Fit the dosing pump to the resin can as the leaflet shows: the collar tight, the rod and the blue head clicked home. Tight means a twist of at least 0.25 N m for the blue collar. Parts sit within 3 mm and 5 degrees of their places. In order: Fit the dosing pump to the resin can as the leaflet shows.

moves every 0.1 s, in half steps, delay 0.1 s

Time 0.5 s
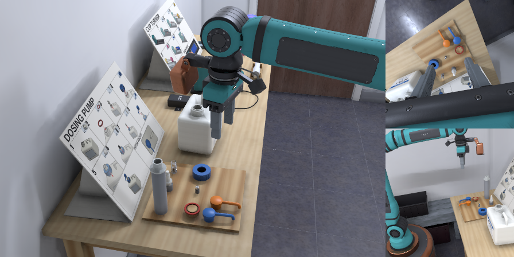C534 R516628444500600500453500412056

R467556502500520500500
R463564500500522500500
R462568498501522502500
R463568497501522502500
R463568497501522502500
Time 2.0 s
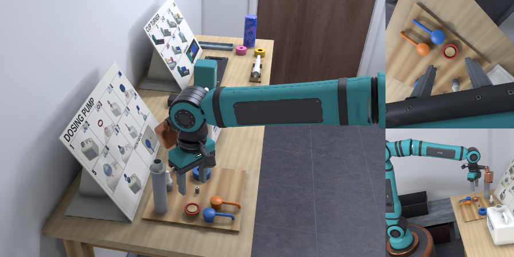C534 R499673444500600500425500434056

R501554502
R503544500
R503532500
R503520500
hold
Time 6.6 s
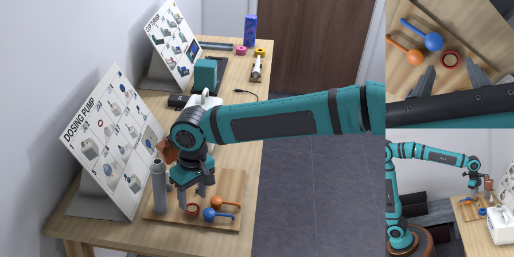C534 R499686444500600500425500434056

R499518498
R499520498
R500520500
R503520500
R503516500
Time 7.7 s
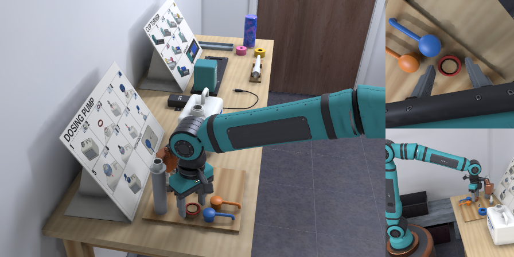C534 R498692444501600500425500434056

R503498500500500500497
hold
R502498499500500500497
hold
R502498499500500500497
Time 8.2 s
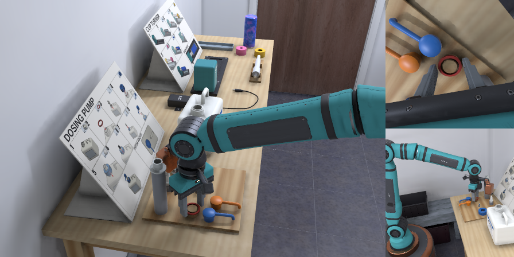C534 R498692444501600499425500434047

hold
R501496502500500500497
hold
R501496502500500500497
R502498499
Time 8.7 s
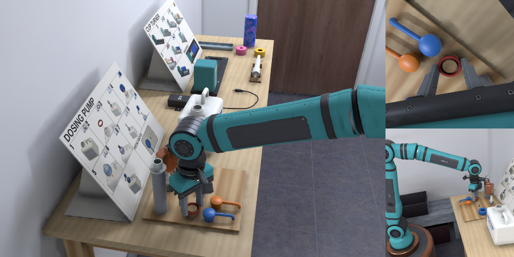C534 R498692444501600499425500434042

R502498499500500500497
R502498499501500502497
hold
R503498500500500500497
hold
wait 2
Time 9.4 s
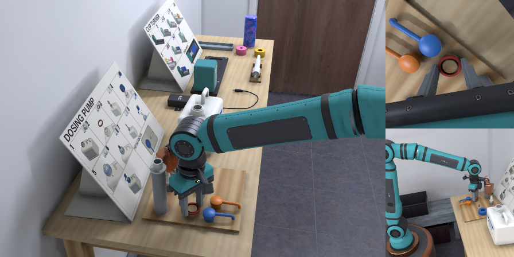C534 R498692444501600500425500434042

R502494499
R502490499
R504478499
R504466499
R504448502
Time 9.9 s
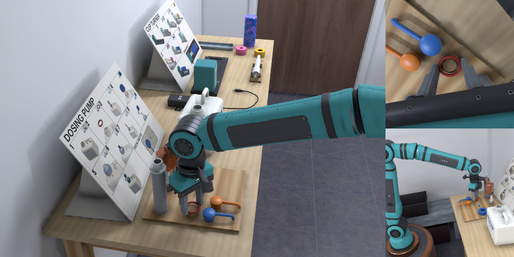C534 R499690444501600500425500434042

R502436506
R502426514
R502422524
R506420535
R508422543
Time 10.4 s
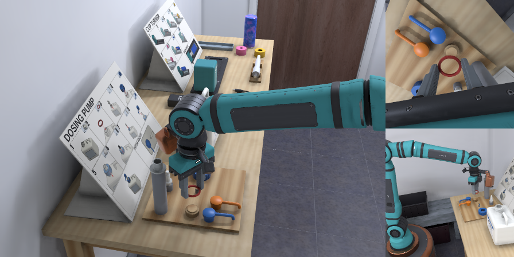C534 R499677447501600500425500434042

R509426553
R509432563501500502500
R510438567
R512442569
R510444570
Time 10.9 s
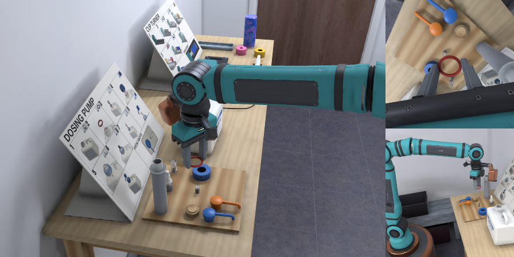C534 R500662459500600500425500434042

R511448575
R508454577
R508460580
R505468583
R503476584
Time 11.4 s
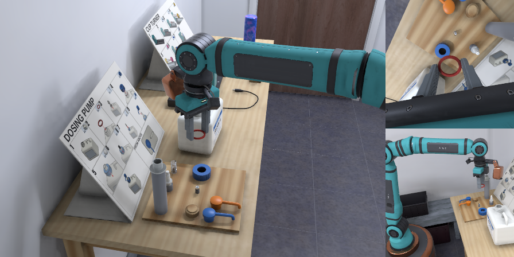C534 R502652476500600500425500434042

R503484587
R500490587
R500494587
R499496588
R500492589
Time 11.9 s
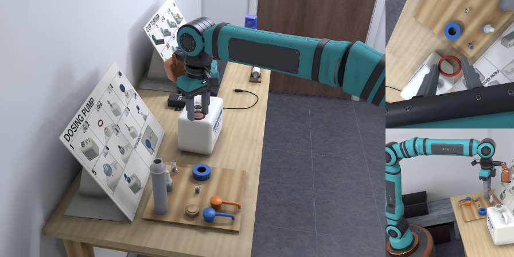C534 R502649494500600500425500434042

R498492591
R500494587
R501500581
R502510570
R501520557
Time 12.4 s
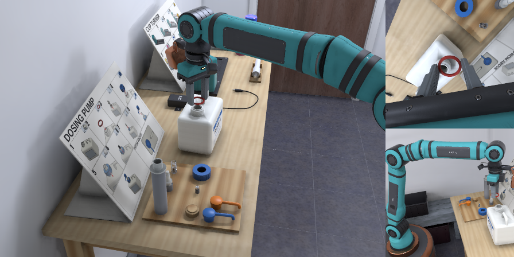C534 R501649513500600500425500434042

R500530540
R501534526501500502500
R500530513
R501526504
R501516502
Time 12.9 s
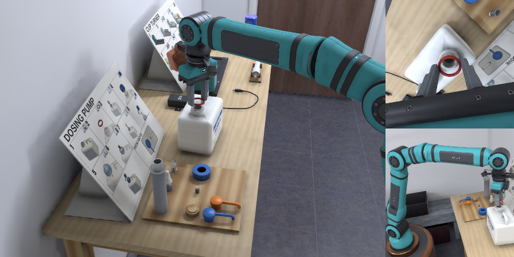C534 R501656521500600500425500434042

R500510500
hold
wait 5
R502496496
hold
hold
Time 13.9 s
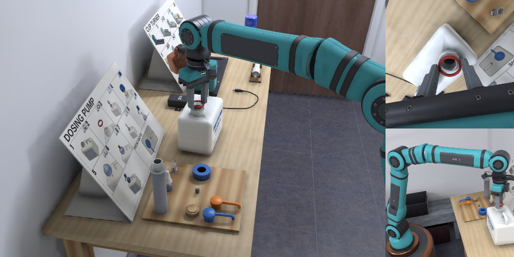C534 R501658521500600500425500434042

R500498497
R500500497
R502504499
R502506499
R502506499
R502506499
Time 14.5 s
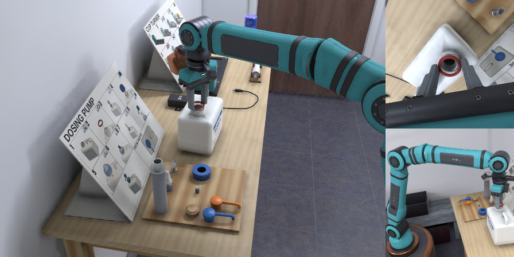C534 R501659521499600500425500434042

R503506497
R503504497
R500502497
R500502497
hold
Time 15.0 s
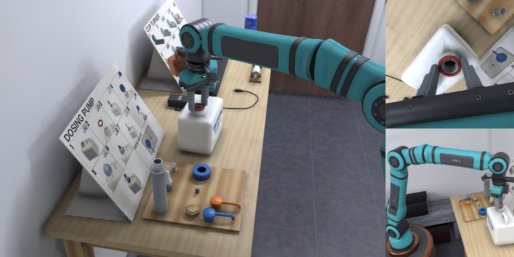C534 R501660521500600500425500434042

hold
hold
R500498497
hold
hold
R500498497500500500510
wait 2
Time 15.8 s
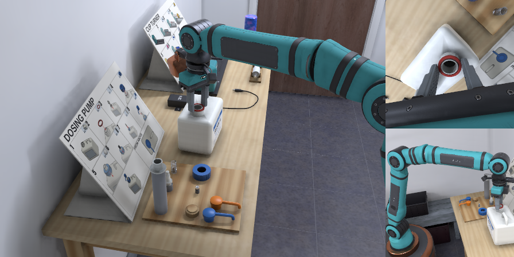C534 R501661521500600500425500434051

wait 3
R502492499
R502486499
R502470499
R500458497
R499440490
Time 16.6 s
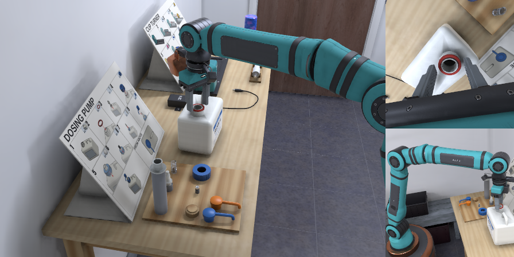C534 R501659521499600500425500434052

R499432480
R492428460
R483436441
R477454420
R473472410500500500497
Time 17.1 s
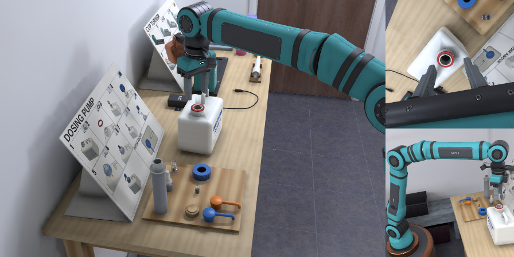C534 R500646516499600500425500434052

R472486406
R471492407500500500497
R471496407
R471494404498500501496
R471494401
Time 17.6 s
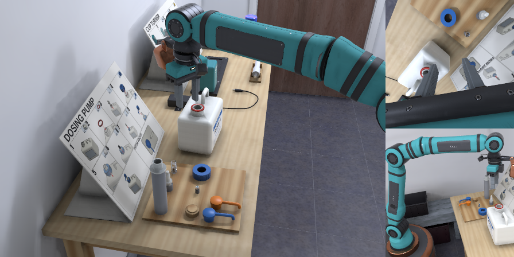C534 R493643497500600501425500434045

R469494403
R469492403
R471492404
R474492404
R475494406
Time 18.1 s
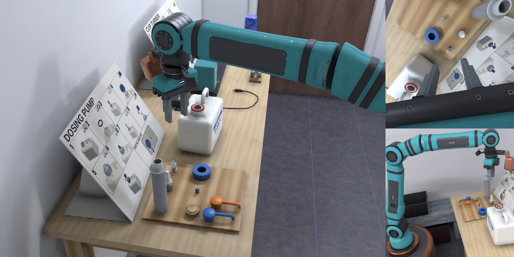C534 R487642476499600500425500434041

R475494406
R472498406
R472508408
R473520416
R480538433
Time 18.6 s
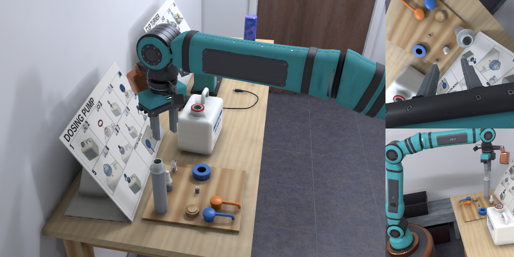C534 R481642456499600500425500434041

R485550452
R492558472
R497556487
R500546497500500500500
R500536500
